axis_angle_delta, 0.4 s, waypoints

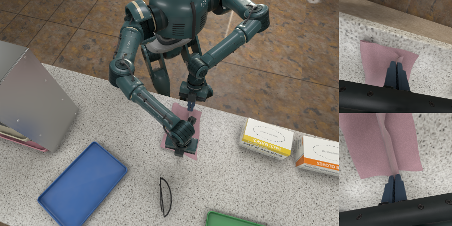R 595 -302 46, -1 1 -100, 66 75 0, 2. L 443 -169 45, 22 -20 -96, 68 73 0, 2. Camera 806 -448 891, -40 19 -89, 46 89 -1

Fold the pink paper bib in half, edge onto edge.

right position: 1.2 1.0 -2.2; rotation: 0.02 -0.20 0.98 2.7; gripper: 0.0
left position: 0.1 -0.4 -2.0; rotation: 0.18 -0.17 0.97 2.8; gripper: 0.0
